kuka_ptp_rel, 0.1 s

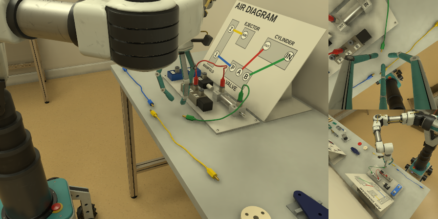R joints 96 53 -90 105 -95 94 29, 510 -228 71, 2 -11 -99, -93 -37 2, 35, tips 0 -24 199, 20 12 199, -21 12 199. Torso joints 281. Base. Camera 161 -897 494, 35 78 -52, 91 -41 0

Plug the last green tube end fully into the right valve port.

PTP_REL {A1 0.01, A2 0.12, A3 0.05, A4 0.02, A5 0.06, A6 -0.06, A7 -0.61}
GRIP(33.0)
SET_thumb({thumb_x 0.0, thumb_y 1.5, thumb_z 0.1})
SET_index({index_x -1.1, index_y -1.0, index_z 0.0})
SET_middle({middle_x 1.2, middle_y -0.9, middle_z 0.2})
